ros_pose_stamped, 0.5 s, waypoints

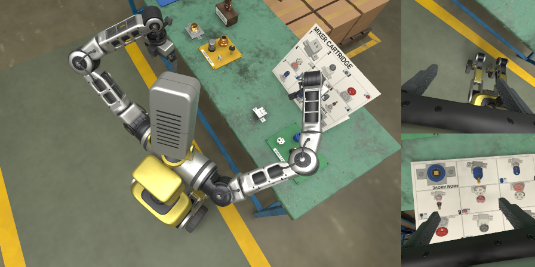R 634 -272 203, 57 -15 -81, 24 97 -1, 110. L 295 275 288, 0 0 -100, 0 -100 0, 110. Base. Camera -89 -230 1048, 28 23 -93, 62 -78 -1
right_pose: {position: {x: 0.6336, y: -0.2720, z: 0.2026}, orientation: {x: 0.113, y: 0.945, z: -0.040, w: 0.305}}
right_gripper: {position: 0.1100}
left_pose: {position: {x: 0.2954, y: 0.2752, z: 0.2880}, orientation: {x: -1.000, y: 0.000, z: 0.000, w: 0.000}}
left_gripper: {position: 0.1100}
base: {forward: 0.0000, left: 0.0000, turn_left: 0.000}

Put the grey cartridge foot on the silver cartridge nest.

right_pose: {position: {x: 0.6446, y: -0.2831, z: 0.1972}, orientation: {x: 0.119, y: 0.938, z: -0.042, w: 0.322}}
left_pose: {position: {x: 0.2952, y: 0.2754, z: 0.2879}, orientation: {x: -1.000, y: 0.000, z: 0.000, w: 0.000}}
base: {forward: -0.0001, left: 0.0000, turn_left: 0.000}
